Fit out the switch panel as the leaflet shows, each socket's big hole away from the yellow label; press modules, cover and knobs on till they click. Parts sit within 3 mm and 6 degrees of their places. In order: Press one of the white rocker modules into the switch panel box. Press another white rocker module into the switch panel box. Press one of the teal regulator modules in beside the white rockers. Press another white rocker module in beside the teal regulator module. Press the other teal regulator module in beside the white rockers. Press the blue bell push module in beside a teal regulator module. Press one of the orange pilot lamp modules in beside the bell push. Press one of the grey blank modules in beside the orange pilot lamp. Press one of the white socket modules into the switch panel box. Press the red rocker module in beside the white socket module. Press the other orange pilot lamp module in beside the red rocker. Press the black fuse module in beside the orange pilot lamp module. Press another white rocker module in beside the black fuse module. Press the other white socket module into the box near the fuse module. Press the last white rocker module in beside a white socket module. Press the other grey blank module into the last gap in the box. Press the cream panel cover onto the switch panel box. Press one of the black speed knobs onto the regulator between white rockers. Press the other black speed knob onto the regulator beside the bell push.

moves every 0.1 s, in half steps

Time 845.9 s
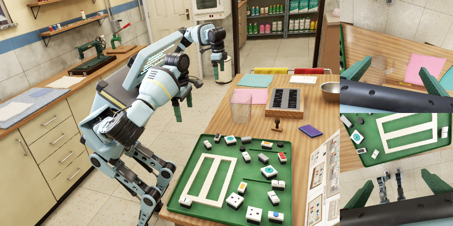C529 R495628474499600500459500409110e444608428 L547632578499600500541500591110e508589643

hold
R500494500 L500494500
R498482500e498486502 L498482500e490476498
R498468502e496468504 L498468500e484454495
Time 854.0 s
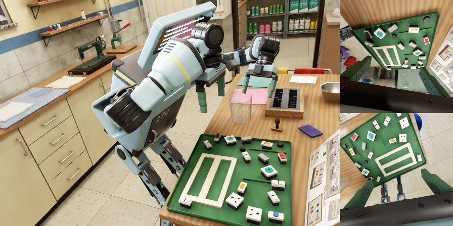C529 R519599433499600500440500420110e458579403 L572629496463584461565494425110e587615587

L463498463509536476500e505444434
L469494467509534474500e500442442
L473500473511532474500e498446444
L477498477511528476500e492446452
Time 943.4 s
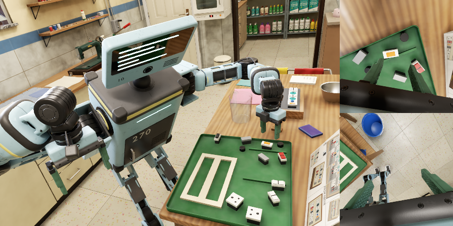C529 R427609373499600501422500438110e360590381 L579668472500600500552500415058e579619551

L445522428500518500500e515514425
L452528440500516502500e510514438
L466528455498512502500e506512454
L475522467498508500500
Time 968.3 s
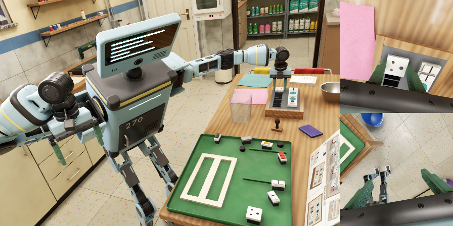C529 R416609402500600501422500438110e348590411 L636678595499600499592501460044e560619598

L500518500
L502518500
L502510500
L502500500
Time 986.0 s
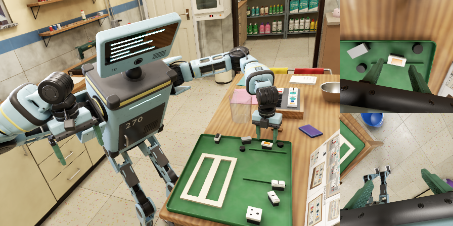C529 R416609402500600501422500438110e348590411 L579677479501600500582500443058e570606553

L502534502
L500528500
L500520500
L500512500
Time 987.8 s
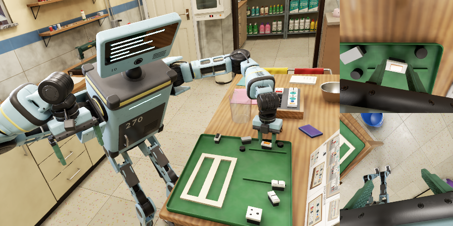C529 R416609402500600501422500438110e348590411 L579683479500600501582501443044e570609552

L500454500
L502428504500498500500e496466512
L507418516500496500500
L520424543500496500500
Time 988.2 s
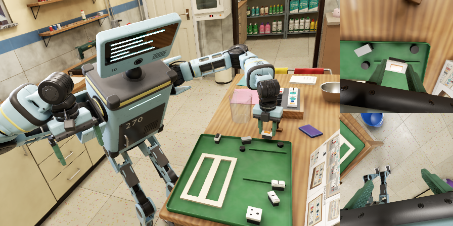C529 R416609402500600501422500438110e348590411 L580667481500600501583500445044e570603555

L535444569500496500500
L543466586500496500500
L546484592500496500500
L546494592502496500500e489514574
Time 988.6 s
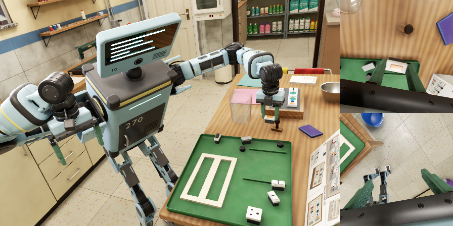C529 R416609402500600501422500438110e348590411 L589661500500600500585500447044e568604572

L546500594502494500500e485512571
L548500596
L548500596500496500500
L548500596500494500500
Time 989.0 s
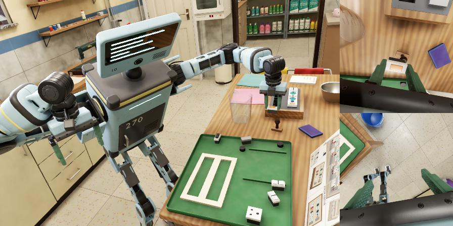C529 R416609402500600501422500438110e348590411 L599661520499600500587500450044e565608587

L546500594
L546500594502496500500
L546500594502496500500
L548500594500494500500
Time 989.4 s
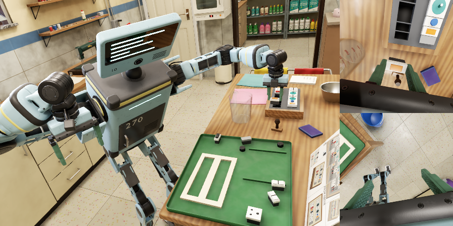C529 R416609402500600501422500438110e348590411 L609661540499600500588501453044e560612597

L548500596500494500500
L548498596
L546500594502496498500
L546504594502494498500
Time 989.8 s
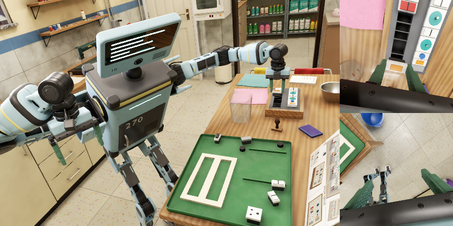C529 R416609402500600501422500438110e348590411 L619661561499600500590500456044e557615603

L544510592
L541518584500496500500
L535524569
L528524553
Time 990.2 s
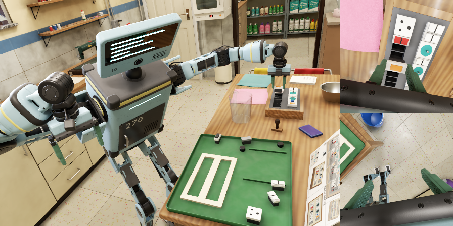C529 R416609402500600501422500438110e348590411 L628665577499600499591501458044e556616605

L519520537502498500500
L511512522
L508508512
hold
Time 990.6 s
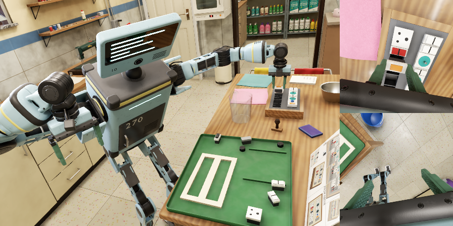C529 R416609402500600501422500438110e348590411 L630668582499600500591501459044e557616604

hold
L500500500
hold
L500502500
L502514500
L502524500
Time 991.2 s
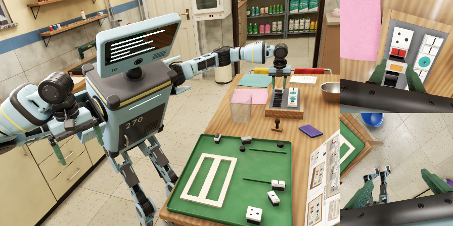C529 R416609402500600501422500438110e348590411 L630669582499600500591501459044e557616604

L502524500
L500516500
L500514500
L500516500
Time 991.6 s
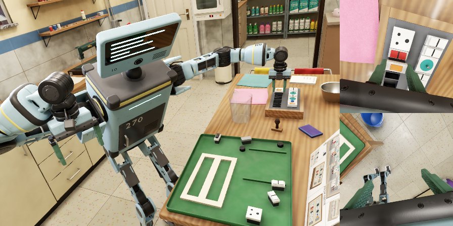C529 R416609402500600501422500438110e348590411 L630673582499600500591501459044e557616603

L500520500
L500524500
L500526502
L500526502
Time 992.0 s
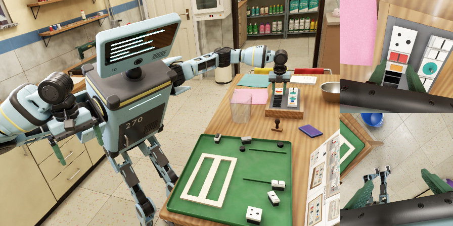C529 R416609402500600501422500438110e348590411 L630677582499600499591501459044e557617603

L500524502
L500520502
L500510502
L500500502
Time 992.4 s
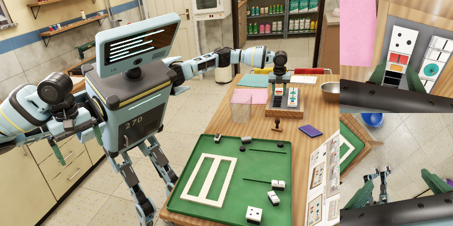C529 R415609402500600501422500438110e348590411 L630678582499600499591500459044e557617603

L500498502500500500500
hold
hold
L500496502500500500514
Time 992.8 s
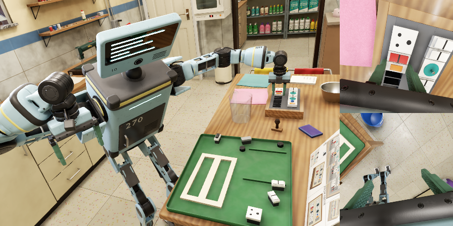C529 R416609402500600501422500438110e348590411 L630678582499600499591500459044e557617603

hold
hold
L500500500
L500498498
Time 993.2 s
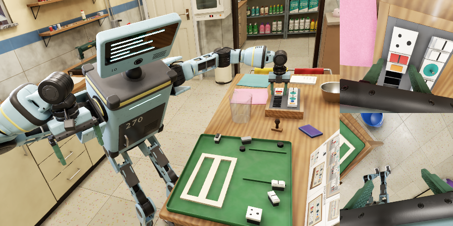C529 R416609402500600501422500438110e348590411 L630678582499600499591500459058e557617604

L500478498
L498456494500504500500
L485448469500514500500
L472454439502526500500
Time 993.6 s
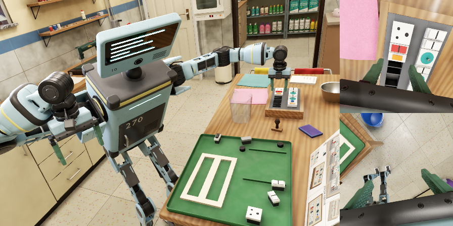C529 R416609402500600501422500438110e348590411 L628669578500600499588500452058e556616604

L463470416502532500500
L458486406500534500500
L454496402500534500500
L452500402500534502500
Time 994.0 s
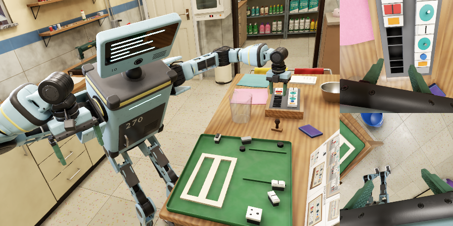C529 R416609402500600501422500438110e348590411 L619666558500600501573500432058e557616604

L448502402498534502500
L446500406498534500500
L442500408500534500500
L440500410500534500500
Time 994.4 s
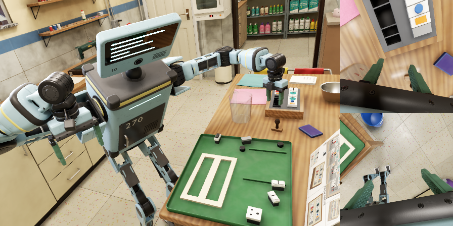C529 R416609402500600501422500438110e348590411 L607666538500600501554500416058e559615599

Re500500500 L433502413500534502500e515486473
L429502419500534502500
L423498425498534500500
L415502433498534500500
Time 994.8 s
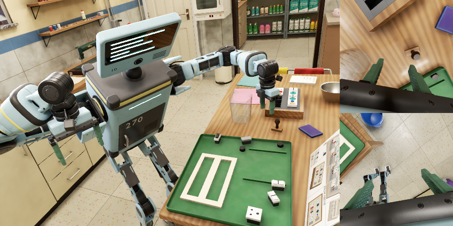C529 R416609402500600501422500438110e348590411 L591666521501600500530500405058e563612593

L408500442500534500500
L404500450500534502500
Re500500500 L399500464500534502500e507490482
L395500474498534502500e502488488
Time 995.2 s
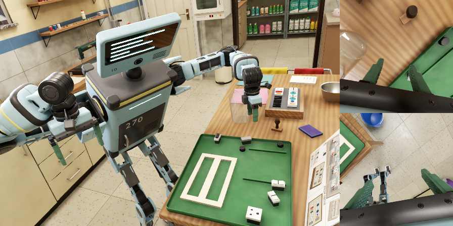C529 R416609402499600501422500438110e348590411 L571666511501600500505500400058e565611588

L393500480498534500500
L393502480500534500500
L395508482500534502500
L397516482500534502500
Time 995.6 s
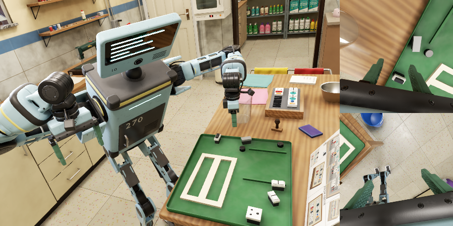C529 R416609402500600501422500438110e348590411 L548667507501600500480500402058e566610583

L407526484500532502500
L420530487500528502500e510496448
L442528490500520502500e508496454
L458522492500514502500
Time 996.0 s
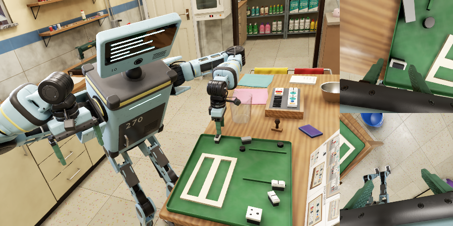C529 R416609402500600501422500438110e348590411 L533673504501600500462500407058e569609572

L472516495500510500500
L484510497500506500500
hold
hold
